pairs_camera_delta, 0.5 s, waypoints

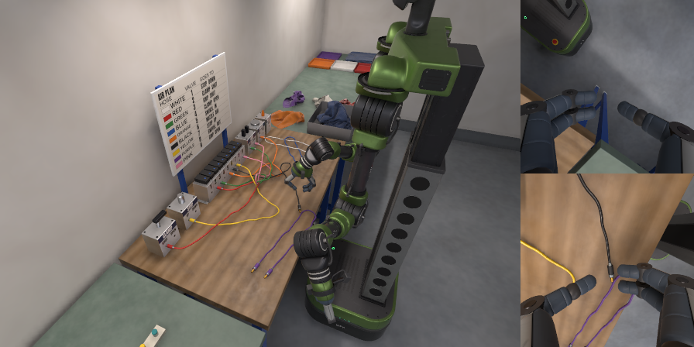R 178 75 1323, -1 78 62, 100 4 -3, 26, tips 0 -23 129, 12 21 130, -12 21 130. L 194 400 884, 20 75 63, 18 61 -78, 26, tips 0 22 130, 12 -21 131, -12 -21 131. Base. Camera 969, -3 -78 -62

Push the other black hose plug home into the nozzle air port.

R: position x=+2 y=+64 z=+17 rotation rx=-0.1 ry=+2.4 rz=-4.6 grip=-15 thumb thumb_x=+0 thumb_y=+7 thumb_z=+0 index index_x=+0 index_y=-6 index_z=+0 middle middle_x=+0 middle_y=-7 middle_z=+0 | L: position x=+1 y=+0 z=+0 grip=+1 thumb thumb_x=+0 thumb_y=+0 thumb_z=+0 index index_x=+0 index_y=+0 index_z=+0 middle middle_x=+0 middle_y=+0 middle_z=+0 | base forward=+0 left=+0 turn_left=+0.0
